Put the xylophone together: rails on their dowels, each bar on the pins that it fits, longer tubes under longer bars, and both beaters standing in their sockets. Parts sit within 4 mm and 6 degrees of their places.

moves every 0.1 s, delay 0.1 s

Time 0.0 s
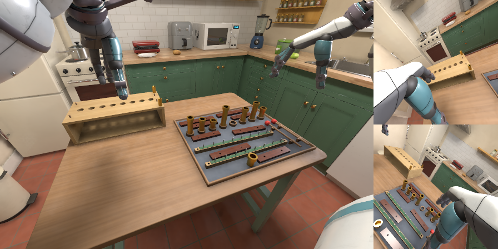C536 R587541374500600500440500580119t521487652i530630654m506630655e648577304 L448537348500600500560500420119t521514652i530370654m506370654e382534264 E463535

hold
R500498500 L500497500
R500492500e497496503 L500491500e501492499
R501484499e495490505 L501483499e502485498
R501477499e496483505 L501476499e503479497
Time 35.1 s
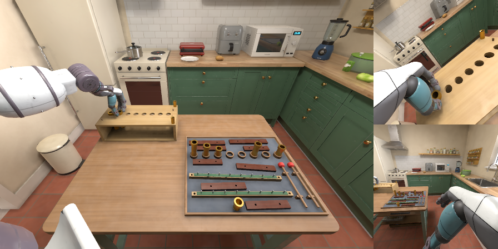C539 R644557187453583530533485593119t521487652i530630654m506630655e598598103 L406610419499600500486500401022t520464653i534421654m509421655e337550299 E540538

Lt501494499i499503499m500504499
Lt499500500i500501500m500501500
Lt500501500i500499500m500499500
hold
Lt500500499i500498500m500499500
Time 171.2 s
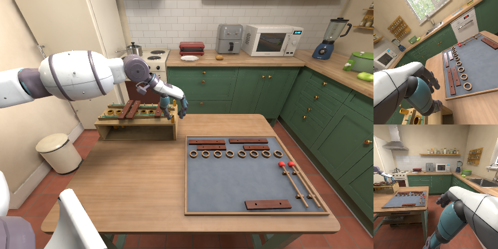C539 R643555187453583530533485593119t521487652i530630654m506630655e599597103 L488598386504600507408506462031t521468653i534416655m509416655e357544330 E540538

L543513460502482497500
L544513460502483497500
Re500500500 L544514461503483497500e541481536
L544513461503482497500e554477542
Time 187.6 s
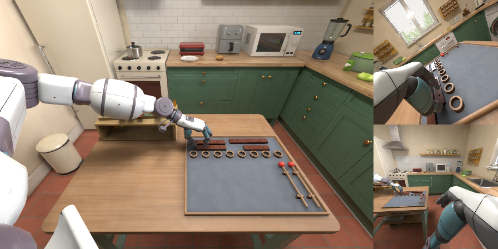C539 R643556187453583530533485593119t521487652i530630654m506630655e599598103 L513632381526597500403526499031t521468653i534416655m509416655e377543347 E540538

L504506500
L509502499
L516500499
L521500500e518493512
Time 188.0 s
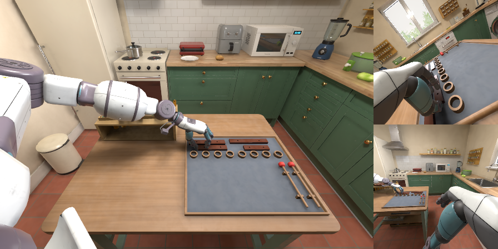C539 R643555187453583530533485593119t521487652i530630654m506630655e599598103 L516634381526597500403526499031t521468653i534416655m509416655e380543350 E540538

L524500501
L524501501
L518501500
L512500499
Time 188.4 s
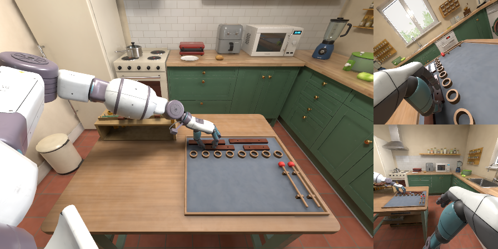C539 R643555187453583530533485593119t521487652i530630654m506630655e599597103 L525634381525597500403525499031t521468653i534416655m509416655e388540354 E540538

hold
L502500499
hold
hold
hold
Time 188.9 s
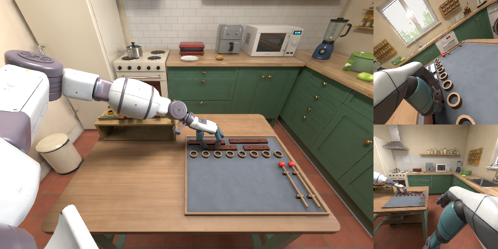C539 R643555187453583530533485593119t521487652i530630654m506630655e599597103 L527634381526597500403526499031t521468653i534416655m509416655e390540355 E540538

L500491501
L500483502e495500497
L498480504500498500500
L495485506499495501500
L496490506499492501500e495492497
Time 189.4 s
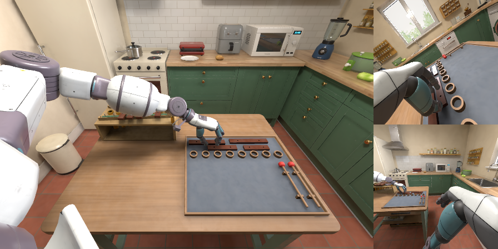C539 R643555187453583530533485593119t521487652i530630654m506630655e599597103 L526628382526597500403526498031t521468653i534416655m509416655e387539354 E540538

L498496503498489501500e495495497
L499499501498488502500e497499498
L500499502499487502500e497501498
L500499502499487502500e495507497
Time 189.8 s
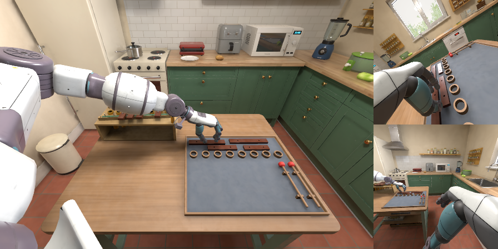C539 R643555187453583530533485593119t521487652i530630654m506630655e599597103 L525626383523597502404523482031t521468653i534416655m509416655e385538353 E540538

L499499502498486501500
L498500502498485502500
L499500502498485502500
L499499503499484502500
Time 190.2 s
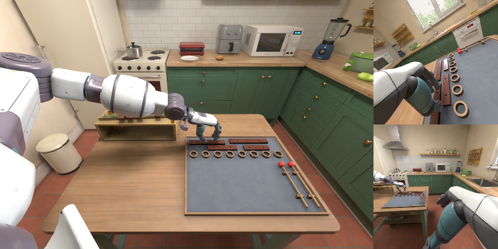C539 R643556187453583530533485593119t521487652i530630654m506630655e599598103 L525627384520598503408520465031t521468653i534416655m509416655e384540352 E540538

L499499503499484502500
L499499503498484502500
L499500502498484502500
L499500502499485502500
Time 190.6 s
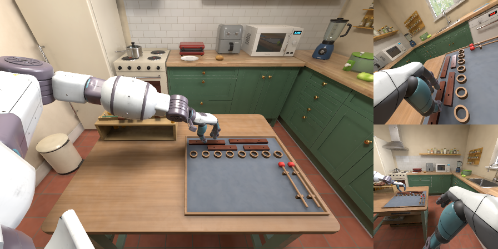C539 R643556187453583530533485593119t521487652i530630654m506630655e599598103 L524626385516599504420516443031t521468653i534416655m509416655e385543353 E540538

L499499502499486502500
L499500502498485502500
L499500502498484502500
L499501503498484503500
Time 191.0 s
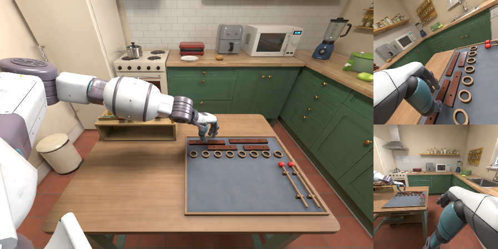C539 R643556187453583530533485593119t521487652i530630654m506630655e599598103 L523626386513599505434513426031t521468653i534416655m509416655e388544354 E540538

L499501503498485503500e515496508
L499500502498485503500
L499499501499486503500
L499499501499486503500
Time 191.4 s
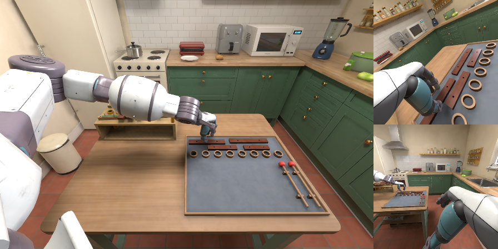C539 R643555187453583530533485593119t521487652i530630654m506630655e599597103 L523626387509599504449509415031t521468653i534416655m509416655e392542356 E540538

L499501502499487502500
L499502502498488502500
L499502502498488502500
L500500502498488502500
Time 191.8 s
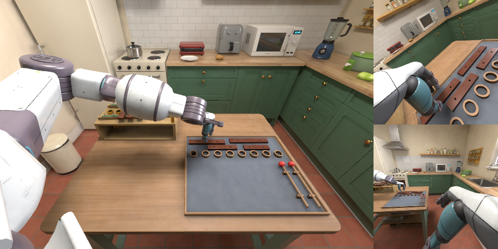C539 R643555187453583530533485593119t521487652i530630654m506630655e599597103 L522626388506600503468505406031t521468653i534416655m509416655e398543359 E540538

L500500502499489502500
L500500502499489502500
L499501501499489503500
L499501502499490502500
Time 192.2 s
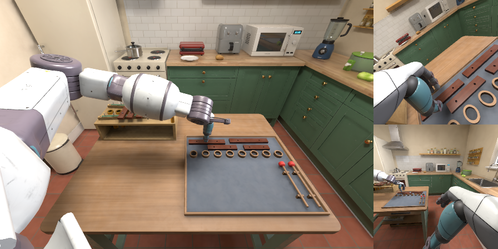C539 R643555187453583530533485593119t521487652i530630654m506630655e599597103 L522626389504600502482503402031t521468653i534416655m509416655e402543361 E540538

L500502501499490502500e514497505
L500503502499490502500
L499504503499492502500
L498510503499495501500
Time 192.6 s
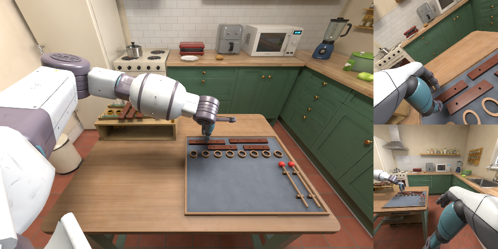C539 R643555187453583530533485593119t521487652i530630654m506630655e599597103 L521627389501600501496501400031t521468653i534416655m509416655e408543363 E540538

L498512502
L499510501
L500505500
hold
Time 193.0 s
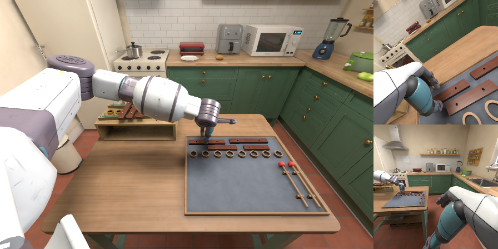C539 R643555187453583530533485593119t521487652i530630654m506630655e599597103 L521631390500600500501500400031t521468653i534416655m509416655e409544363 E540538

hold
hold
L499500501
hold
hold
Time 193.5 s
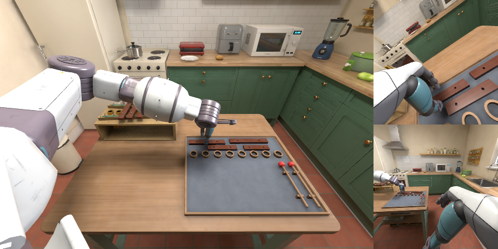C539 R643555187453583530533485593119t521487652i530630654m506630655e599597103 L521631390500600500501500400031t521468653i534416655m509416655e409545363 E540538

hold
L499506501
L498512502
L498515501
L500512500
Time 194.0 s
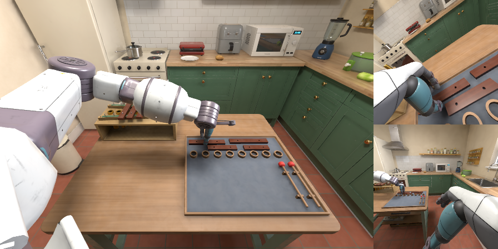C539 R643555187453583530533485593119t521487652i530630654m506630655e599597103 L520634391500600500501500400031t521468653i534416655m509416655e409546363 E540538

L500507499
hold
hold
L500501500i500500499
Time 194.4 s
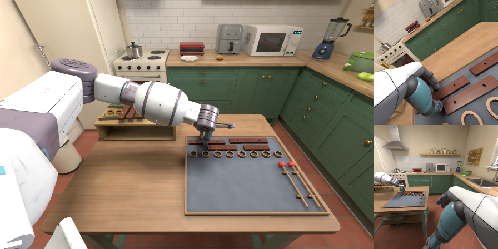C539 R643555187453583530533485593119t521487652i530630654m506630655e599597103 L520637391500600500501500400031t521468653i534416655m509416655e410547364 E540538

Lt500498500i500504499m500503499
Lt500495500i500507500m500506500
Lt500492500i500510500m500509500
Lt500490500i500499500m500505500
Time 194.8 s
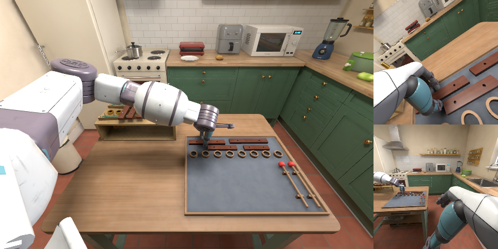C539 R643555187453583530533485593119t521487652i530630654m506630655e599597103 L520636391500600500501500400024t521466654i534421655m509421655e410547364 E540538

Lt500496499i499501499m500501499
Lt501492497i499504498m500502498
Lt501489496i499508498m500505497
L500500500t501488497e503495501
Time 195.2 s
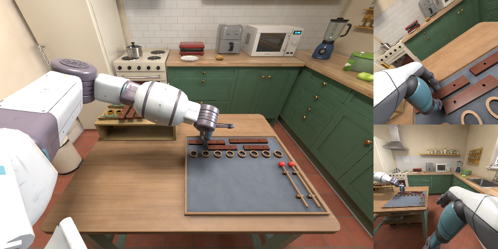C539 R643555187453583530533485593119t521487652i530630654m506630655e599597103 L520637391500600500501500400024t521465653i534421654m509421654e410547363 E540538

L500492500i499506499e500493500
L500482500500501500500t501489498i499505499
L499467501500504500500
L496455502500508500500t501490498
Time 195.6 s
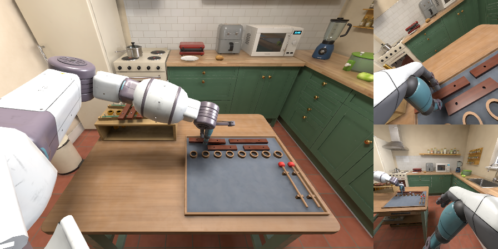C539 R643556187453583530533485593119t521487652i530630654m506630655e599598103 L520630391500600500498500400023t521465653i534421655m509421654e408544363 E540538

L493446505500513500500e474482490
L489445505500516500500e468481487
L482447506500518500500e461485482
L476451507499518500500m500504499e457491479
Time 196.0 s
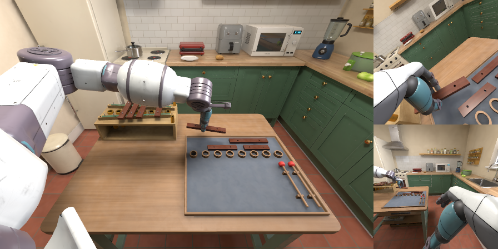C539 R643555187453583530533485593119t521487652i530630654m506630655e599597103 L515608392500600500477500403023t521465653i534421655m509421654e394537358 E540538

L468456510499518500500e453495475
L460466510499518500500e449503470
L454474511500518499500e448508466
L450483512500518499500e451510464
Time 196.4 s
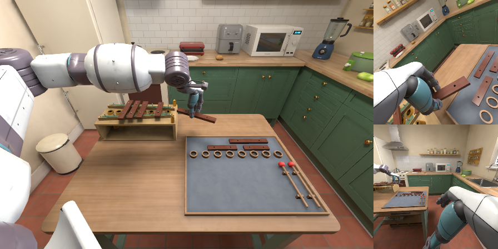C539 R643555187453583530533485593119t521487652i530630654m506630655e599598103 L500593396500600500453500412023t521465653i534421655m509421654e375537346 E540538

L447492514500518500500
L447496515499518500500
L446500516499518500500
L446501516499518499500
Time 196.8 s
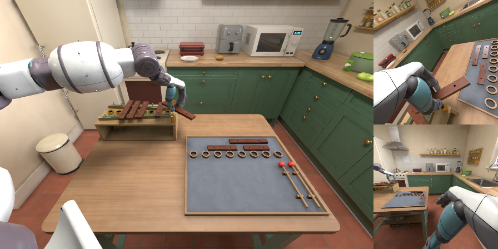C539 R643556187453583530533484593119t521487652i530630654m506630655e599598103 L479591402500600500432500427023t521465653i534421655m509421654e358542332 E540538

L445501516500518500500e475511470
L444502515500518500500e480512474
L444502514500518500500e484510479
L445501514499518500500e488507483
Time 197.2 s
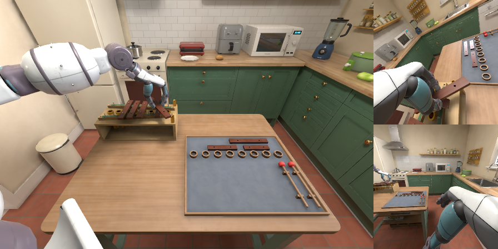C539 R643555187453583530533484593119t521487652i530630654m506630655e599597103 L456591408500600501415501447023t521465653i534421655m509421654e349546320 E540538

L445501514499518501500e492504489
L446500515499518501500e495504492
L446501514499518501500e498503497
L447501514500518501500e501500502
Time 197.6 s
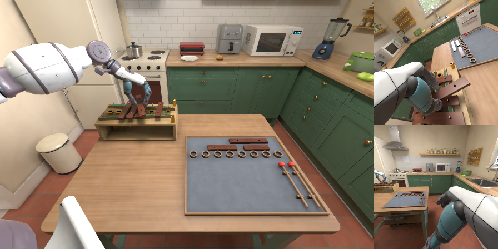C539 R643555187453583530533485593119t521487652i530630654m506630655e599598103 L436592413501600500406501467023t521465653i534421655m509421654e347548317 E540538

L447502515500518501500e504499506
L448503516499518501500e507498510
L454507515499515501500
L462512513499511502500
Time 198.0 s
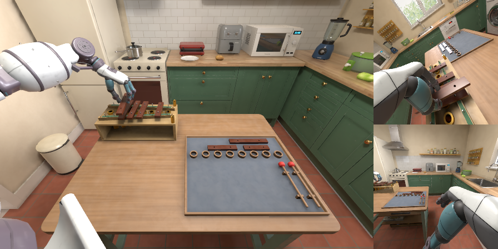C539 R643555187453583530533485593119t521487652i530630654m506630655e599597103 L413593420502600501400502494023t521465653i534421655m509421654e348548318 E540538

L476512508499506502500
L489510503
L498507500500501502500
L500504500
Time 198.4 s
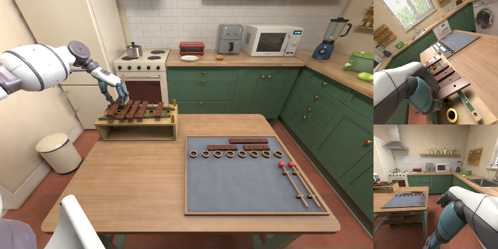C539 R643555187453583530533485593119t521487652i530630654m506630655e599597103 L406597422501600500400501499023t521465653i534421655m509421654e349547320 E540538

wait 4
L500500500
hold
hold
L500504500498499500500
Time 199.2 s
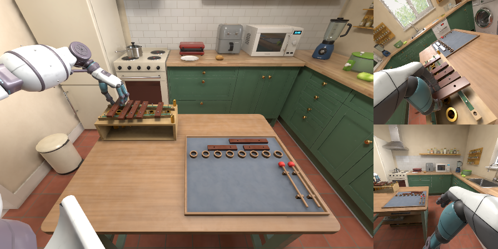C539 R643555187453583530533485593119t521487652i530630654m506630655e599597103 L406598422500600500400500500023t521465653i534421655m509421654e349547320 E540538

L500507500496499500500
L500509500496499500500
L500508500
L500505500
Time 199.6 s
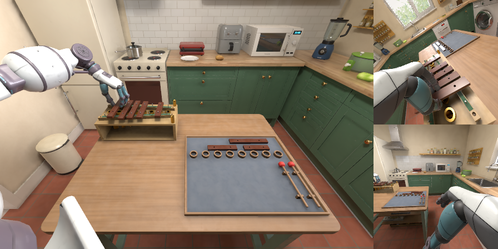C539 R643555187453583530533485593119t521487652i530630654m506630655e599597103 L406600422500600496400500499023t521465653i534421655m509421654e350546322 E540538

hold
hold
hold
Lt501493498i500503499m499503499
Lt500498500i500501500m500501500
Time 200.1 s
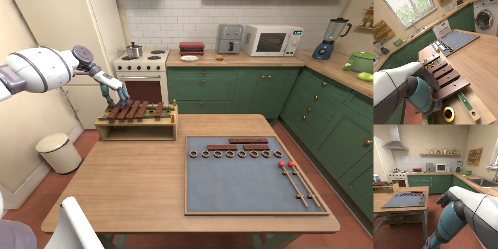C539 R643555187453583530533485593119t521487652i530630654m506630655e599597103 L406601422500600496400500499023t521465653i534421655m509421654e350546322 E540538

Lt500501500i500499500m500499500
hold
Li500499500m500499500
Lt500503500i500496500m500497500
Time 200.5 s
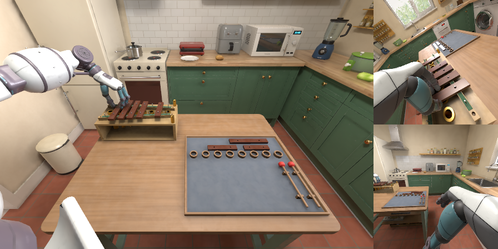C539 R643555187453583530533485593119t521487652i530630654m506630655e599597103 L406601422500600496400500499025t521466654i534420655m509420655e350546322 E540538

Li500496500m500496500
Lt500502500
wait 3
L500499500
L500497500
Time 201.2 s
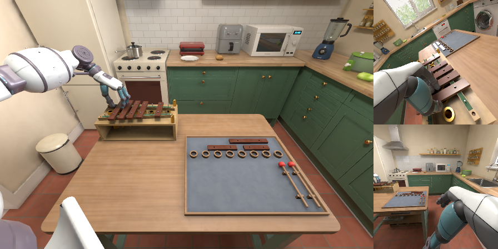C539 R643555187453583530533485593119t521487652i530630654m506630655e599597103 L406601422500600496400500499031t521468654i534416655m509416654e350546322 E540538

L501491500
L504486499
L516484495500498500500t500499500
L530487491500495500500
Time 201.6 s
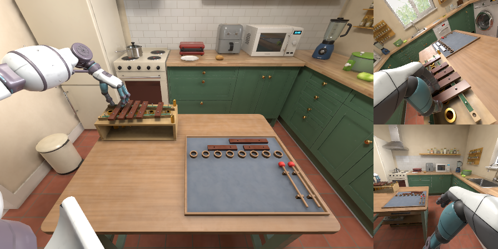C539 R643555187453583530533485593119t521487652i530630654m506630655e599597103 L407598422500600496400500498032t521468654i534416655m509416655e350546322 E540538

L543491486500490500500
L550495483500486500500e494507490
L554497482501483500500
L555498484501483500500
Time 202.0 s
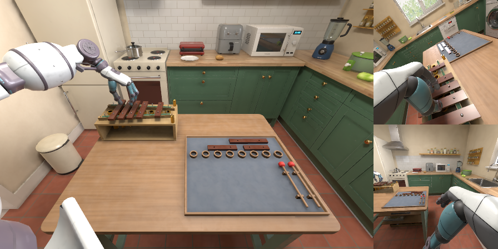C539 R643555187453583530533485593119t521487652i530630654m506630655e599597103 L425594416499600496402499483031t521468654i534416655m509416655e348548319 E540538

L555500484500483499500
L555502483500484499500
L556502482501484499500
L557502482501484500500
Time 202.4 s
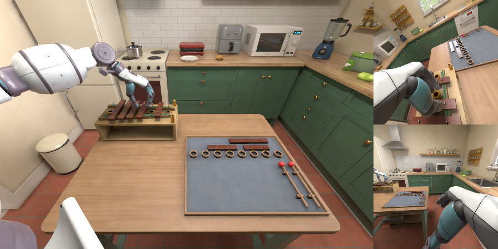C539 R643555187453583530533485593119t521487652i530630654m506630655e599597103 L445594410500600496407498462031t521468654i534416655m509416655e348546319 E540538

L556501483501483500500
L555501484501483499500
L556501483501483499500
L557502483501484500500
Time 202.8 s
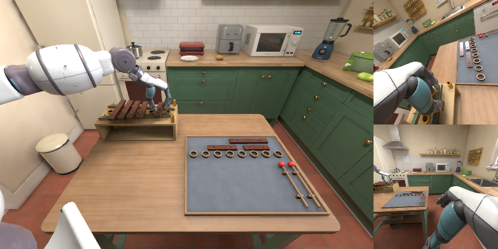C539 R643555187453583530533485593119t521487652i530630654m506630655e599597103 L470594402500600497421498439031t521468654i534416655m509416655e355543328 E540538

L557501483501484500500
L556500484501484500500
Re500499500 L555501484501484500500e539487535
L554501483501483500500
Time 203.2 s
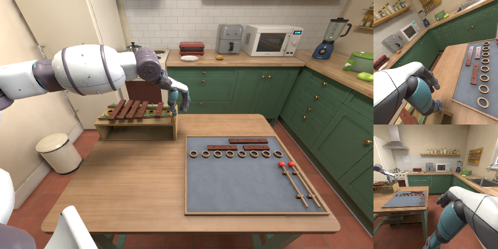C539 R643555187453583530533485593119t521487652i530630654m506630655e599597103 L490595396501600497435498424031t521468654i534416655m509416655e365541338 E540538

L554501483501483500500
L554506482501483501500
L553511484501484501500e561488535
L552517484501484501500
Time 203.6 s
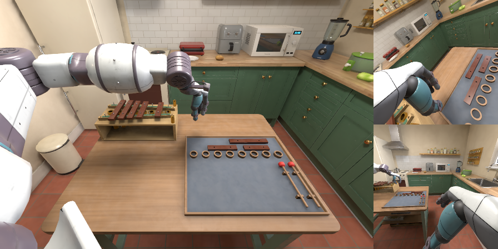C539 R643555187453583530533485593119t521487652i530630654m506630655e599597103 L515596389501600498457499410031t521468654i534416655m509416655e391535356 E540538

L549524487501484500500
L544533489501483500500
L535542492501483501500e560509518
L527547493500484501500e552513514
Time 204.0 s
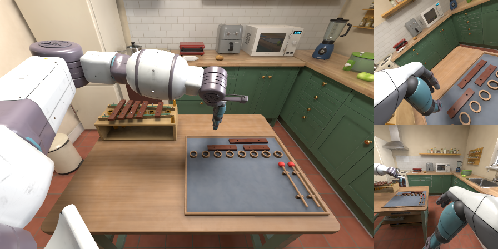C539 R643556187453583530533485593119t521487652i530630654m506630655e599597103 L535607384501600499480500402031t521468654i534416655m509416655e416536365 E540538

L518550494500485500500e543519509
L510549495501487500500e532522506
L506533498501492500500
L500526498
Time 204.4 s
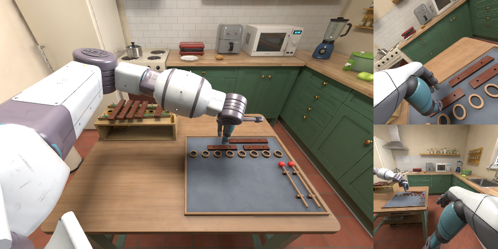C539 R643555187453583530533485593119t521487652i530630654m506630655e599597103 L541626382500600500500500400031t521468654i534416655m509416655e431543368 E540538

L500511499
L499504500
L499501500
L499501499
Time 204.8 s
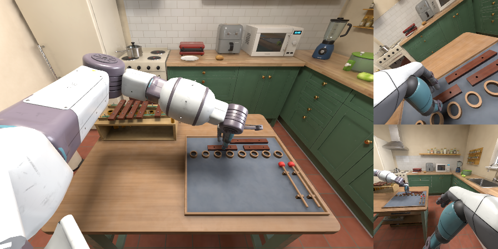C539 R643555187453583530533485593119t521487652i530630654m506630655e599597103 L541631381500600500501500400031t521468654i534416655m509416655e431544368 E540538

hold
hold
hold
L501506499
L501512498
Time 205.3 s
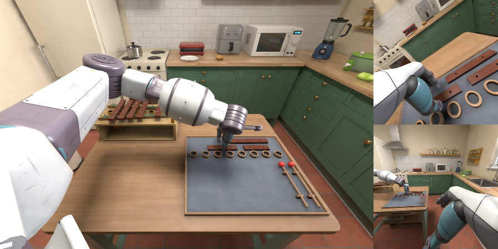C539 R643555187453583530533485593119t521487652i530630654m506630655e599597103 L541632381500600500501500400031t521468654i534416655m509416655e431545368 E540538

L501515498
L501512499
Le504501500
L500502499
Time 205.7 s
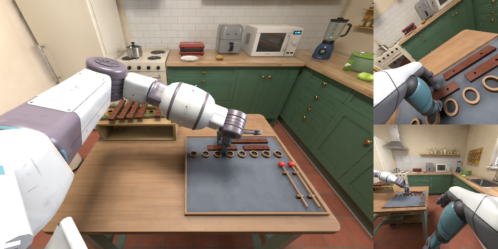C539 R643555187453583530533485593119t521487652i530630654m506630655e599597103 L542637380500600499501499400031t521468654i534416655m509416655e432547368 E540538

hold
hold
Lt500498500i500503500m500502500
Lt500495500i500506500m500505500
Lt500491500i500509500m500509500
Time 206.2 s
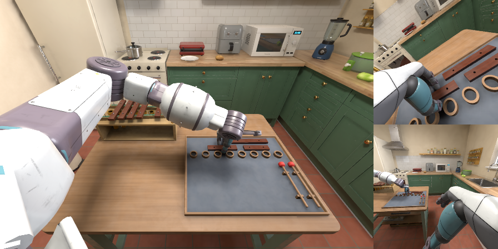C539 R643556187453583530533485593119t521487652i530630654m506630655e599597103 L542637380500600499501499400030t521467653i534417655m509416655e433547368 E540538

Lt500498500i500503500m500505500
Lt500496499i499502499m500501499
Lt501491497i499504498m499502498
Lt501486496i499506498m499504497
L500499500
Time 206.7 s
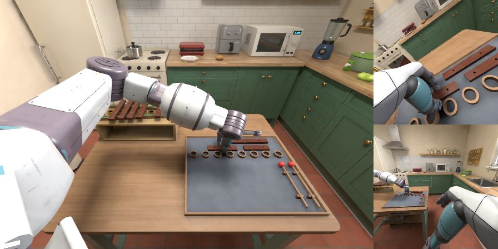C539 R643556187453583530533485593119t521487652i530630654m506630655e599597103 L542637380500600499501499400024t521465654i534421655m509420654e433547368 E540538

L499491501t501491498i499505499m500504499
L499481501501501500500
L497467501501504500500e487483499
L494457502500509500500e479479497
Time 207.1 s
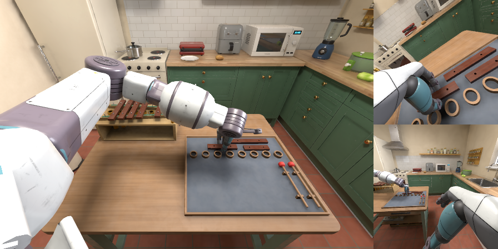C539 R643556187453583530533485593119t521487652i530630654m506630655e599597103 L541632380500600500499500400023t521464653i534420655m509420655e430544368 E540538

L487452506500514500500e464477494
L479455509499518500500e453480490
L472461511499519500500
L468465513500520500500
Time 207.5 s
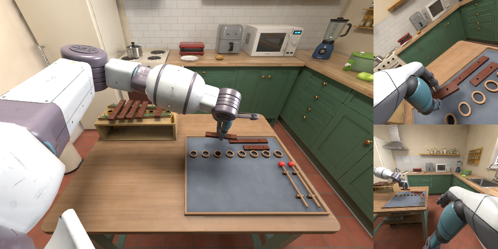C539 R643555187453583530533485593119t521487652i530630654m506630655e599597103 L536615382500600500482500402023t521464653i533420655m509420655e418537366 E540538

L463472515500520500500
L460477517499520499500
L458481518499519499500e442501473
L458484518499519500500
